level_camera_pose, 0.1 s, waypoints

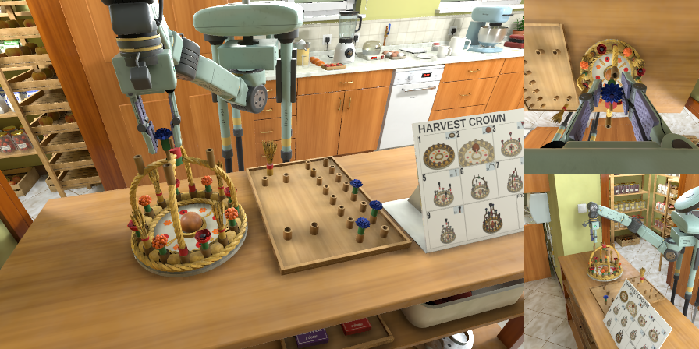R -189 218 474, 0 100 1, -97 1 -23, 31. Base. Camera 522, -2 54 84, 100 4 0
R453555369500600501403501477031 B500500500

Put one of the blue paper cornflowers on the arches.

R451556368500600500403500477028
